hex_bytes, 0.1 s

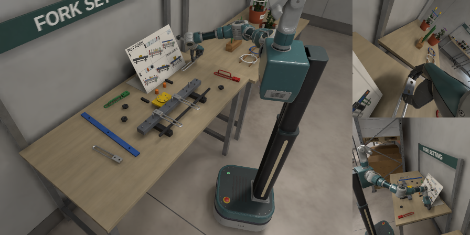R 134 1021 1647, 0 100 1, 60 0 80, 43, tips 15 17 124, 24 75 125, 7 75 125, -10 43 56, -22 41 51. Base. Camera 1074, 0 70 71, 100 0 0

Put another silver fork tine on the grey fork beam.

7FF7FD7F47FF7FE7F2B35800800800800800800800800800800800800800800800800800800
